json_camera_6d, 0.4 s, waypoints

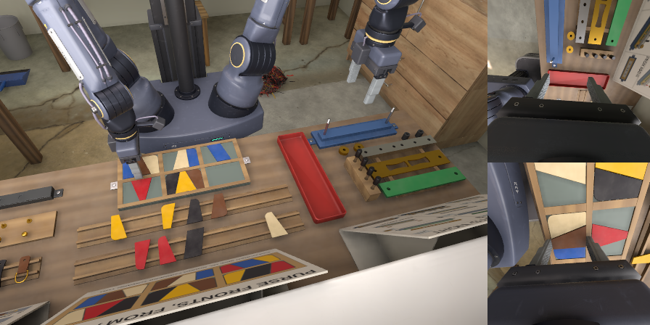R -295 4 841, -2 63 78, 25 75 -61, 68. L 282 -180 729, -2 63 77, 26 75 -61, 75. Camera 674, 2 -64 -77
{"right": {"position": [-0.295, 0.004, 0.841], "rotation": [0.968, -0.181, 0.176, 0.251, 0.754, -0.606], "gripper": 0.068}, "left": {"position": [0.282, -0.180, 0.729], "rotation": [0.966, -0.184, 0.180, 0.257, 0.750, -0.609], "gripper": 0.075}}

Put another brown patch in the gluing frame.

{"right": {"position": [-0.295, 0.004, 0.841], "rotation": [0.967, -0.184, 0.178, 0.255, 0.754, -0.605], "gripper": 0.083}, "left": {"position": [0.282, -0.180, 0.730], "rotation": [0.966, -0.184, 0.180, 0.257, 0.750, -0.610], "gripper": 0.075}}
